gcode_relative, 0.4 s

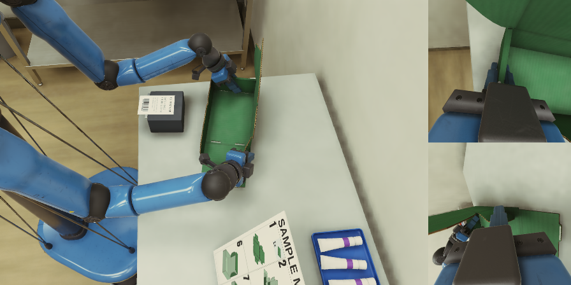R 635 -76 925, 52 64 -57, -12 -61 -78, 0. L 638 216 905, 56 -11 -82, -22 -98 -2, 13. Base. Camera 482 -560 1827, 5 51 -86, 100 -9 0

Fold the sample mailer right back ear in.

T1 G91 G1 X-23.5 Y18.4 Z0.1
T2 G91 G1 X0.6 Y0.2 Z-0.6 A0.0 B0.1 C-0.3 S6.3
